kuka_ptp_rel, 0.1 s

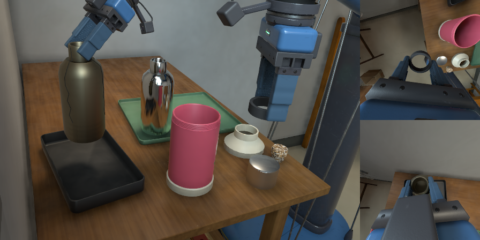R joints -4 31 67 1 -52 -1, 775 -160 283, 71 7 -70, 9 -100 0, 44. L joints -3 30 77 0 -107 149, 608 186 267, 0 0 -100, -56 -83 -1, 54. Torso joints 845. Base. Camera 1001 454 461, -56 -69 -46, -80 60 7

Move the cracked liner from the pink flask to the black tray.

R: PTP_REL {A1 0.05, A2 0.32, A3 -2.42, A4 -0.39, A5 2.14, A6 0.23}
R: GRIP(33.6)
L: GRIP(44.0)
